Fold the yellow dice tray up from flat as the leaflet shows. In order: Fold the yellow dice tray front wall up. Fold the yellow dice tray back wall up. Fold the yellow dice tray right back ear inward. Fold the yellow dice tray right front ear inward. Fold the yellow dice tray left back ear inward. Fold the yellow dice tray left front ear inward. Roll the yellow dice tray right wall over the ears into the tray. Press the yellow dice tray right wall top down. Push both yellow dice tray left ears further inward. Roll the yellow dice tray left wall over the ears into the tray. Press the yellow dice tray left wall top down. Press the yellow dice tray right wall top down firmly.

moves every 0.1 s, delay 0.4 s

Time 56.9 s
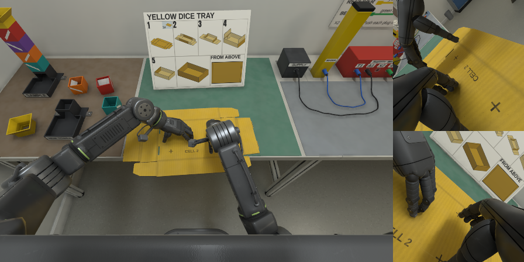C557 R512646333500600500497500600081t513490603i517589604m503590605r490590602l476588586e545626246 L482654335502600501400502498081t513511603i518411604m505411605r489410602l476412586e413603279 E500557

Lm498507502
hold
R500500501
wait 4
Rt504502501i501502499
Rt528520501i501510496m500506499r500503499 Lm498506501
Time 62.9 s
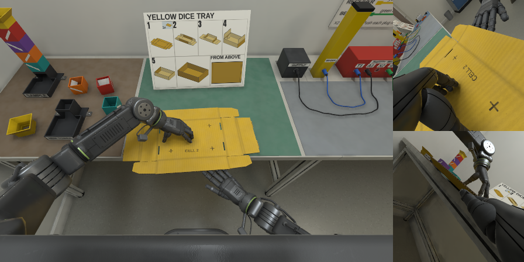C557 R517670296461584537440446559025t547587563i522621581m504628587r484618586l466603572e597612221 L482654335502600501400502498081t513511603i518411604m503410604r489410602l476412586e413603280 E500557

R499495501l501502498 Lt500499500m498501502
Rm500503496r501506493
Rm500502497r501507492l501503497 Lm499502503
Rr500507491
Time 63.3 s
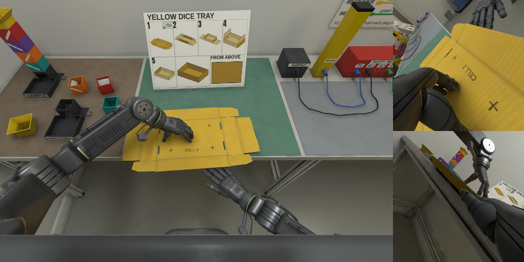C557 R518667296464586535439450561025t547587563i522621581m504627588r485619585l466602573e598610221 L482653335502600501400502498081t513511603i518411604m503410604r489410602l476412586e413603280 E500557

Rm500501499r500508491l500503496
Rm500500499r500508490
Rr501508489
R496496500m500502498r501508490
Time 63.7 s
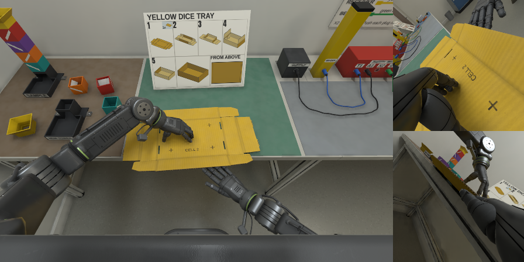C557 R518666296465587534439451562025t547587563i522621581m504627588r486618586l467602573e599610221 L482653336502600501400502498081t513511603i518411604m503410605r489410602l476412586e413603280 E500557

R490495499r501509489 L499509499
R480494498502498500500r501509488l501502498 Lm500502501
R470495497 L499509498
R464496498m500500499r500510486 L499509498
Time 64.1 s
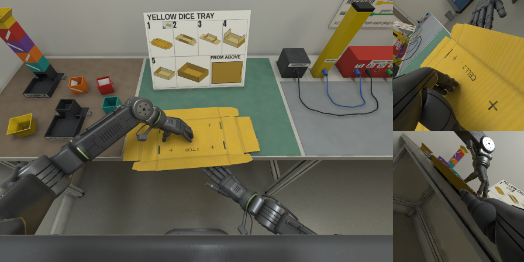C557 R518666296465587534439451562024t547587563i522621581m504627588r485619585l467602572e599610221 L482653336503600501400503498081t513510603i518411604m503410606r489410602l476412586e413603280 E500557

R460496499m500498502r500509488l500502498
R463494500501500499500m500500499 Lt501500500m502502502
R467492501500500498500m500500499
R475490502499500497500m500503496r499509487l499502497
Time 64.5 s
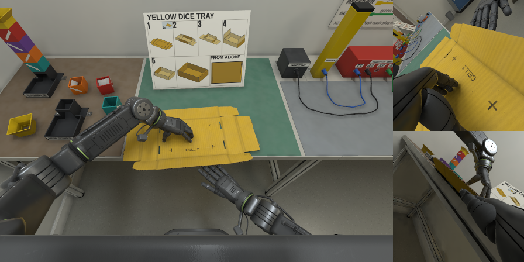C557 R513665295465587534438451562025t547587563i522621581m504629586r486620584l467604571e596612221 L482653336503600501400503497081t513510603i518411604m502410605r489410602l476412586e413603280 E500557

R482488503499500497500l499501498
R488487504498500497500 Lm504501501
R493486506497500496500r498508488
R497486507496501496500m500503496l500500501 Lm505500501
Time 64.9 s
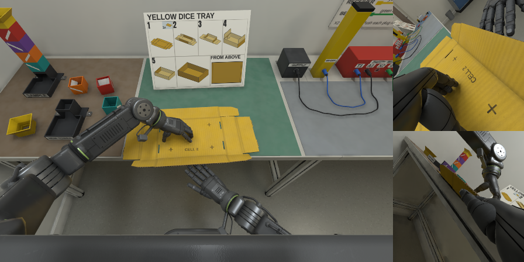C557 R502665295465588534438452562024t547587563i522621581m504626590r486621583l467604571e587617220 L482654336502600501400502497081t513510603i518411604m501411605r489410602l476412586e413603280 E500557

R499487509496501496500r497508488l500500501 Lm505500501
R500487510496501496500r497507489l500499502
R500488511496501495500r496507490e501502519 Lm506500501
R500490510497501496500r495507489l500498502
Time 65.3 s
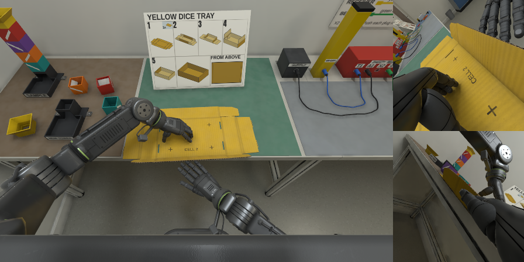C557 R498661295469590532437456564024t547587563i522621581m504626590r487622581l466605569e584619221 L482654336502600502400502497081t513510603i518411604m501411605r489410602l476412586e413603280 E500557

Rr495506491l500499501 Lm507500501
Rr494505493
hold
Rr494502497 Lm506501501
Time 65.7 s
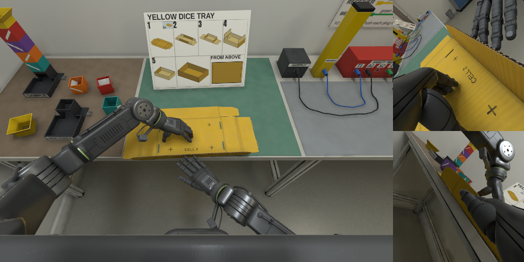C557 R498658298473592528436461566024t547587563i522621581m504626589r488623580l466604570e584620226 L482654336502600502400502496081t513510603i518411604m501411605r489410602l476412586e413603280 E500557

Rr494501497
Rr494501498
R501500500r494500500
Rr494499501 Lm504502501
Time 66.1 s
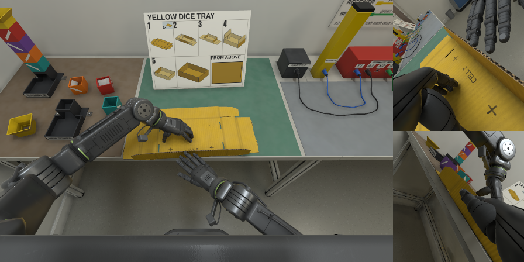C557 R498657300476593526435464567024t547587563i522621581m504626589r486627575l466603572e585620228 L482654336502600502400502496081t513510603i518411604m503410605r489410602l476412586e413604279 E500557

Rr494500499 Lt499500500m504503501
Rr495500499
Rr495500500 Lm503503501
Rr495499501 Lm503503502
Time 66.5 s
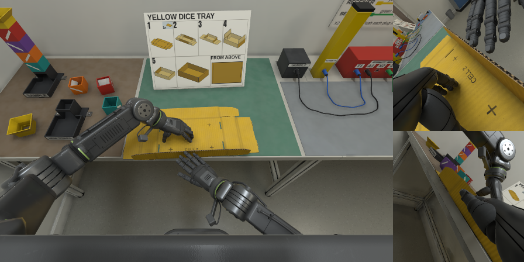C557 R497656300476593526435464567024t547587563i522621581m504626589r485626576l466603572e585620228 L482654336502600501400502496081t513510603i518411604m504409605r489410602l476412586e413604279 E500557

hold
Rr495498502 Lm503504502
Rr495497503
Rr495497504 Lm502504502
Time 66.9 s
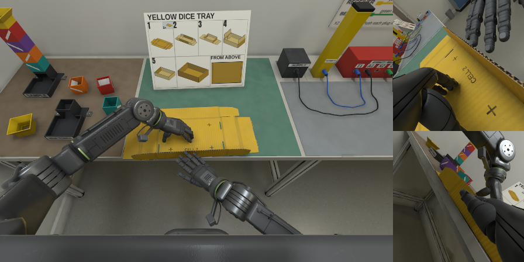C557 R497656300475593527435464567024t547587563i522621581m504626589r485626577l466603572e585620228 L482654336502600501400502497081t512510603i518411604m504409604r489410602l476412586e413604280 E500557

Rr495496504
Rr495496505
Rr496495505
Lm502504502
Rm500499500r495496504
Rr496494505 Lm502505502
Rr496494506
Rm500505494
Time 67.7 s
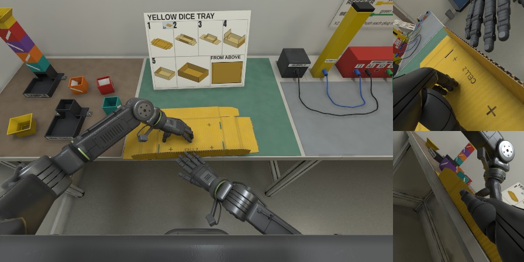C557 R497656300475593527435463566024t547587563i522621581m504626589r485624579l466603572e585620228 L482654336502600501400502497081t512510603i518411604m504410605r489410602l476412586e413604280 E500557

Rr496494507
Rm500505494r496493508
Rr496494506
Rr496493507
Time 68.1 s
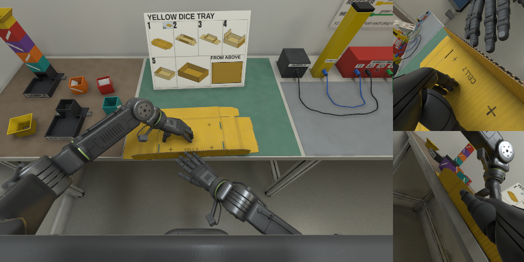C557 R497656300475593527435463566023t547587563i522621581m504623592r485623579l466603572e585620228 L482654336502600501400502497081t512510603i518411604m503410605r489410602l476412586e413604280 E500557

Lm502505501
hold
Rr496493508
Rr496492508
hold
Lm503506502
Rr496492508
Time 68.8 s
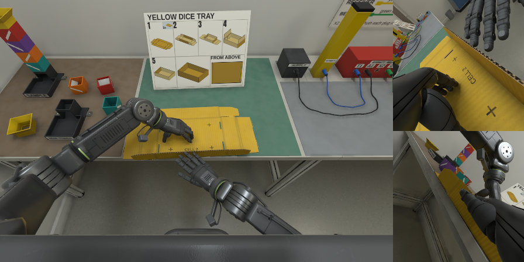C557 R497656300475593528435463566024t547587563i522621581m504626589r485623580l466603572e585620228 L482654336502600501400502497081t512510603i518411604m503410605r489410602l476412586e413604280 E500557

R500505501
R498508501497503499500r496491509
R497509501497504499500
R498509503496504498500
R498507505495503497500r497489511
R499506507493503495500
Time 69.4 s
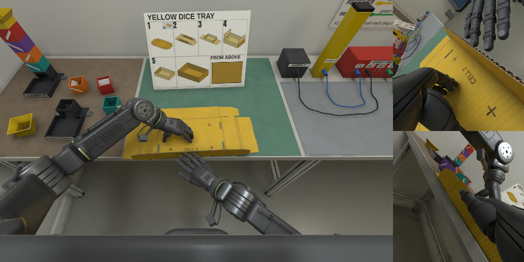C557 R497656300475593528435462566024t547587563i522621581m504626589r485623580l466603572e584620228 L482654336502600501400502497081t512510603i518411604m503410605r489410602l476412586e413604280 E500557

R499505508492503495500
R499504509492503495500
R499504509492502495500r499487514
R500504508492502494500
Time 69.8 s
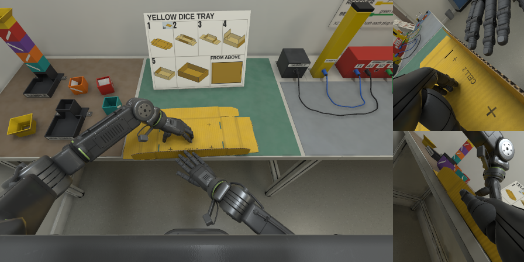C557 R496656301476593528437463568024t547587563i522621581m504626589r484625578l466603572e582621227 L482654336502600501400502497081t512510603i518411604m503410605r489410602l476412586e413604280 E500557

R500504507492502494500r500486515 Lm502506502
R500504506492502495500r501485515
R500504505493502495500r501485516
Rr502484516 Lm502506503
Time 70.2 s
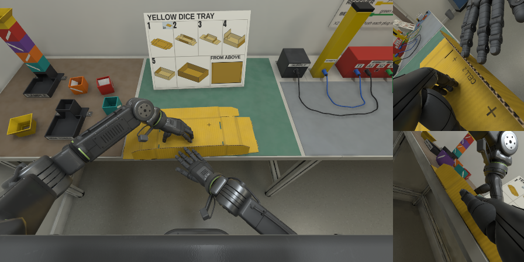C557 R496656303480595525438468572024t547587563i522621581m504626589r483626577l466603572e579622230 L482654336502600501400502497081t512510603i518411604m503410605r489410602l476412586e413604280 E500557

Rr502483516
Rr503482517
Rr503482517
Rr503481517
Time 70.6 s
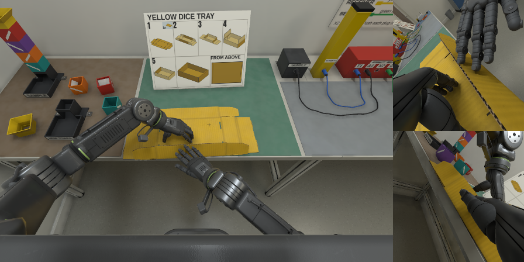C557 R496656305484596521438473574024t547587563i522621581m504626589r483625577l466603572e577623233 L482654336502600501400502497081t512510603i518411604m503410605r489410602l476412586e413604280 E500557

Rr504480518 Lm502506501
hold
Rr504480518
Rr504479518
Rr504478519
Lm502505502
Rr504477519
R501507495496499499500
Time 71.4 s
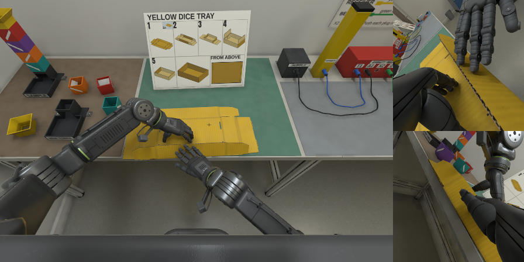C557 R496655306485597521438474574024t547587563i522621581m504626589r484624579l466603572e576624233 L482654336502600501400502497081t512510603i518411604m503410605r489410602l476412586e413604280 E500557

R502506492497498500500r505476519
R503507488499497501500r505476520
R503508485500497502500
R503511483501497502500r505475520
R502513482501497502500m500499500r505474520
R501516481500497502500r504474520
R500519481500498502500
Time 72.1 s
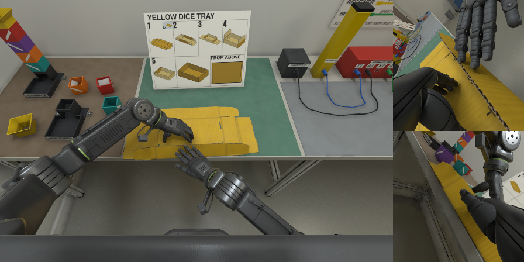C557 R496655305484596522438473574024t547587563i522621581m504626589r484623580l466603572e578623232 L482654336502600501400502497081t512510603i518411604m503410605r489410602l476412586e413604280 E500557

R499518485m500505494r503473520
Rr503473521 Lm503505501
Rr503472521
Rr502472520
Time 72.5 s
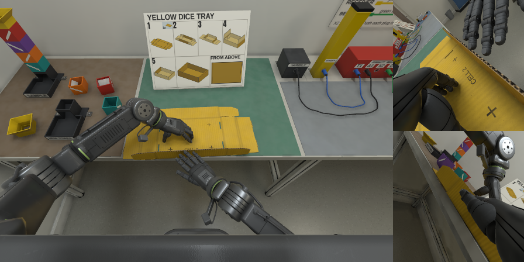C557 R496655300478594528437465570023t547587563i522621581m504624591r486623580l466603572e581621226 L482654336502600501400502497081t512510603i518411604m503411605r489410602l476412586e413604280 E500557

R499510501494499497500
Rr501473520 Lm504504502
Rr500473519
Rr500474519
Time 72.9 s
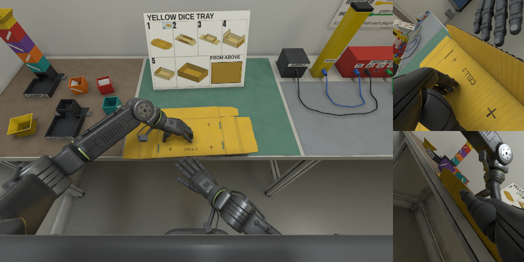C557 R496657296475592531438460568024t547587563i522621581m504626590r487623581l466603572e581620221 L482654336502600502400502497081t512510603i518411604m503411605r489410602l476412586e413604280 E500557

Rr500474519 Lm504503501
Rr499474519
hold
hold
Rm500499500
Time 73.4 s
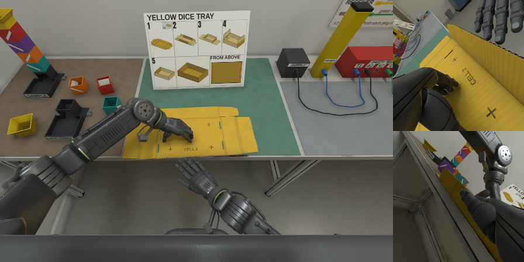C557 R496657296474591532438459567024t547587563i522621581m504626589r487621582l466603572e581620221 L482654336501600502400501497081t512510603i518411604m503411605r489410602l476412586e413604280 E500557

Rr499474518 Lm505504502
Rm500503496
Rr499475518
Lm504503502
Rr498475518
R501512498
R503513493
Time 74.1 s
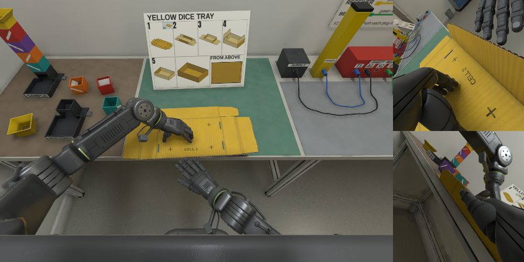C557 R496657296474591532438459567023t547587563i522621581m504624592r486621582l466603572e581620221 L482654336501600502400501497081t512510603i518411604m503410605r489410602l476412586e413604280 E500557

R505514488 Lm503504501
R506514485r498476518 Lm503504501
R505513488
Rr495478514 Lm503504501
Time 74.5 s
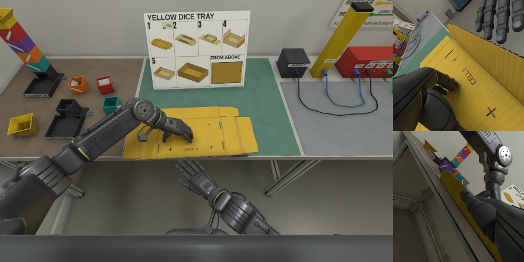C557 R496657295474591532438459567024t547587563i522621581m504626589r486621582l466603572e581620221 L482654336502600502400502497081t512510603i518411604m504410606r489410602l476412586e413604280 E500557

R503507499r493486508
Rr499512492 Lm502505501
Rr500520486
Rr501518487
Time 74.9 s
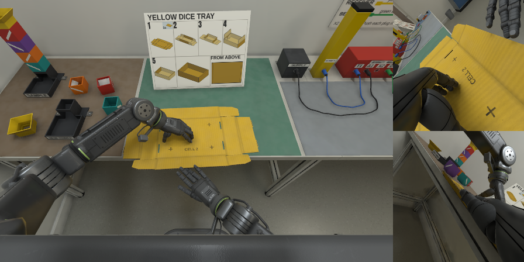C557 R498660290476592529437462567024t547587563i522621581m504626589r488604597l466603572e583619217 L482654336502600501400502497081t512510603i518411604m504410605r489410602l476412586e413604280 E500557

Rr501510492 Lm500505502
R500500499r500508493 Lt501500500
hold
Lm500505502
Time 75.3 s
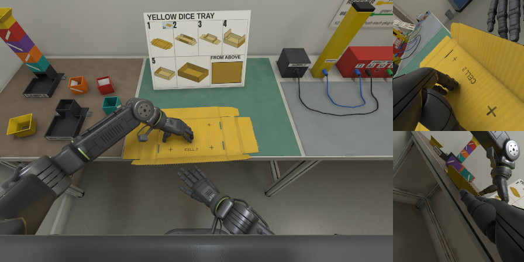C557 R498661290477594526437465569024t547587563i522621581m504626589r485612591l466603572e583619217 L482654336502600501400502497081t512511603i518411604m505410605r489410602l476412586e413604280 E500557

R500500499r500501498
Rr500501498 Lm500505502
hold
Rr500501499
Rr500502498 Lm500505502
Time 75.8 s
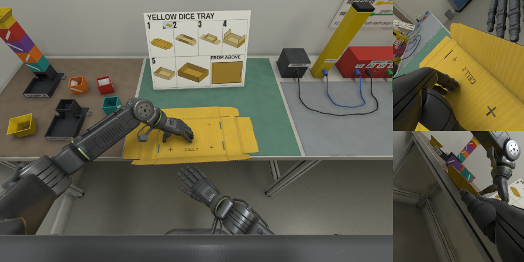C557 R498661290477594526437465569024t547587563i522621581m504626589r485622582l466603572e583619217 L482654335502600501400502497081t513511603i518411604m504410605r489410602l476412586e413604280 E500557

Rr500501498
Rr500502498
Rm500499500r500501499
Rr500499500 Lm499505503
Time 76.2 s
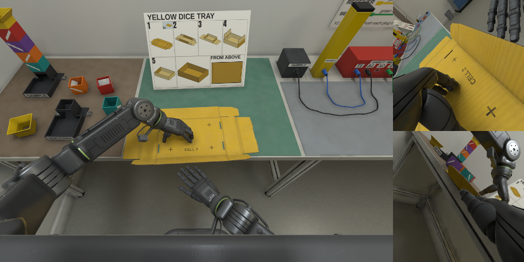C557 R498661290477594526437465569024t547587563i522621581m504626589r485621583l466603572e583619217 L482654335502600501400502497081t513511603i518411604m504410605r489410602l476412586e413604280 E500557

Rm500503496r500499501
hold
hold
hold
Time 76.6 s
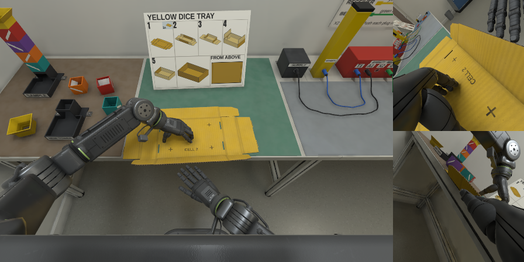C557 R498661290477594526437465569023t547587563i522621581m504625591r485623581l466603572e583619217 L482654335502600501400502497081t513511603i518411604m504410605r489410602l476412586e413604280 E500557

Lm500505501
hold
hold
hold
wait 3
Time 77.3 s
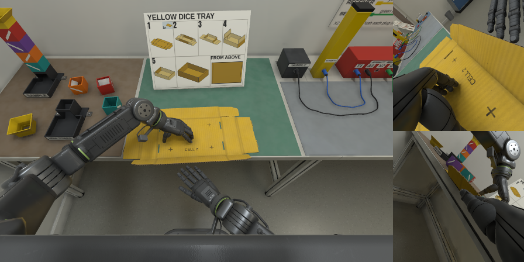C557 R498661290477594526437465569024t547587563i522621581m504626589r485622582l466603572e583619217 L482654335502600501400502498081t513511603i518411604m503410605r489410602l476412586e413604280 E500557

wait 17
Lm499504501
hold
hold
hold
hold
Lt499500500
hold
Lm500505502
hold
hold
hold
hold
hold
Lm500505503
hold
hold
R500501501501501500500 L500502498
R500503502501501501500 L502499500499499503500
R500504504502502502500 L503496508499498503500
R499506505503503503500 L503495517499498503500m500504501
R499507506503503503500 L503497524500498502500m499503500
R498506507504503503500 L503500525500498502500m499501499
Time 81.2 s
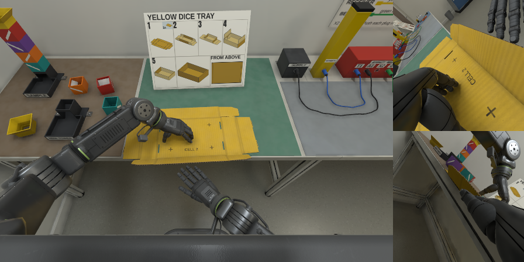C557 R498661290477594527437465569024t547587563i522621581m504626589r485622582l466603572e583619217 L482654335502600501400502497081t512511603i518411604m503411606r489410602l476412586e413603280 E500557

R498506506503503502500 L502506518m500497498
R499504505503502502500 L500509510m500496498
R499499504501502501500 L499509503m500496499
R499493505 L499508501m499496500
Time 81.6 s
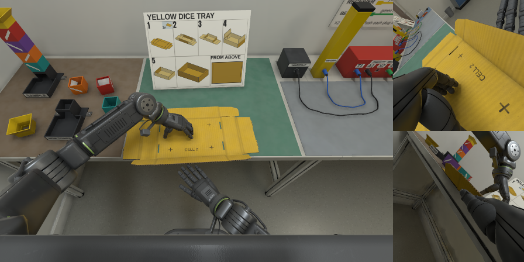C557 R498663291475592530440461570024t547587563i522621581m504626589r485622582l466603572e581619215 L483653340500600500400500495081t512511603i518411604m503415607r489410602l476412586e416602282 E500557

R500488507498501499500 Lm498496501
R501484509496502497500 Lm497496501
R501483511494502495500
R500482514494503495500 Lm497496501
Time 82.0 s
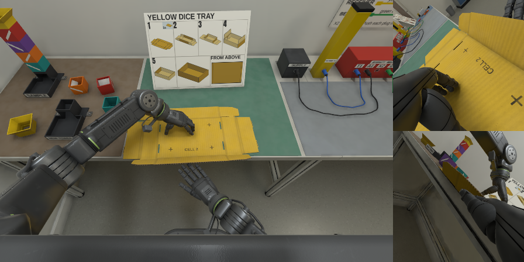C557 R498664294474591533442458570024t547587563i522621581m504626589r485622582l466603572e578620215 L483654344500600500400500495081t512511603i518411604m505413604r489410602l476412586e419602286 E500557

R499484516493503495500
R499486518493503495500
R499489519493502494500 Lm498499502
R498492519492502494500
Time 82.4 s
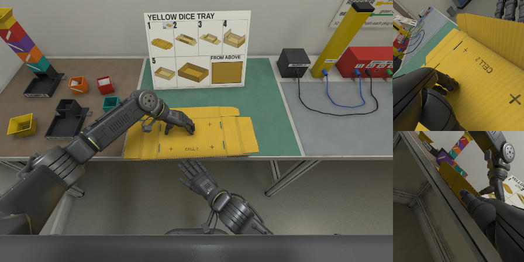C557 R498660296477593530443462573024t547587563i522621581m504626589r486621583l466603572e578621217 L483654344501600501400501495081t512511603i518411604m504411604r489410602l476412586e419602285 E500557

R498495519492502494500r498503496 Lt501500500m499501502
R498497518491503494500
R499499516491503494500r497504495 Lm501503502
R499500514492502494500
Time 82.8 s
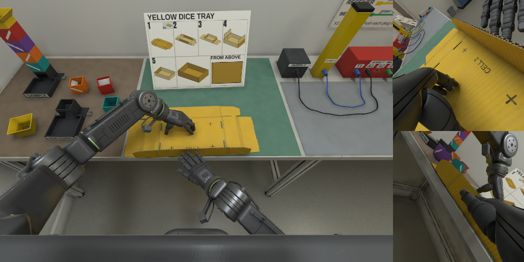C557 R497656301484596523443472577024t547587563i522621581m504626589r487619585l466603572e576623224 L483654345501600501400501495081t512511603i518411604m502407604r489410602l476412586e419602285 E500557

R499502512492502495500 Lm502504502
R499503511492502495500r496504495 Lm502505502
R499504509493502495500 Lm502506502
R499505507493502496500m499503496r498501499 Lm502506502
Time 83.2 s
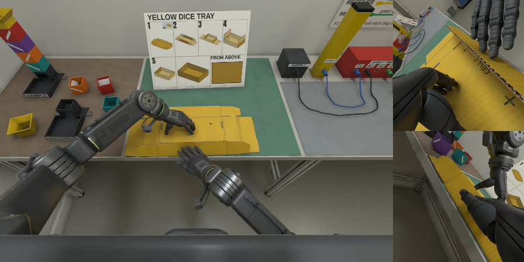C557 R497655306491599514444483581024t547587563i522621581m504626589r487620584l466603572e571625231 L483654345501600501400501494081t513511603i518411604m501407605r489410602l476412586e419602285 E500557

R499507506m499503496r501498502 Lm503507502
R499508505495501497500m498502496r502498502
Rm497502496r502497503 Lm504507502
Rm496502496r501497504 Lm504508502
